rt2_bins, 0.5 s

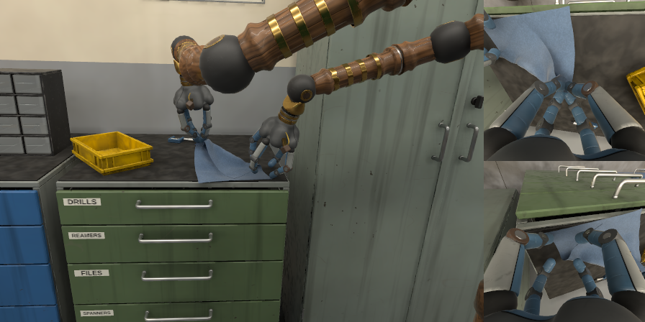R 516 498 985, 30 29 -91, 65 64 42, 64, tips 0 -42 179, 42 0 179, 0 42 179, -42 0 179. L 600 710 1060, 15 -14 -98, -69 70 -20, 3, tips 0 12 180, 11 3 179, -2 -11 181, -13 -2 180. Camera -518 647 1344, 95 -7 -31, -6 -100 3

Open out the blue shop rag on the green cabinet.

0 128 128 128 128 128 128 162 128 128 127 128 128 128 128 128 128 128 128 128 178 113 117 127 95 132 255 128 128 128 128 128 128 128 128 128 128 128 128
